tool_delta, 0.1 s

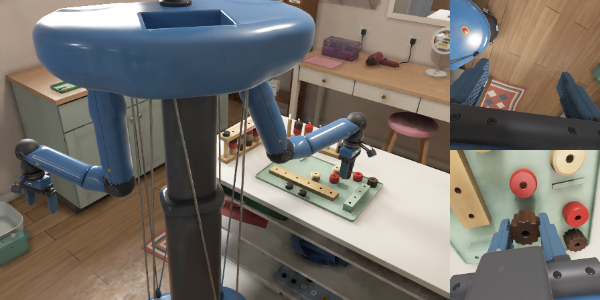R 495 893 1314, 0 100 -1, 65 0 76, 38. L -623 904 1103, 0 100 0, -90 0 43, 94. Base. Camera 1768, 1 52 86, 100 -2 0

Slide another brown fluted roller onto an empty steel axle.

R530518496499501499462 L500500500 B500500500
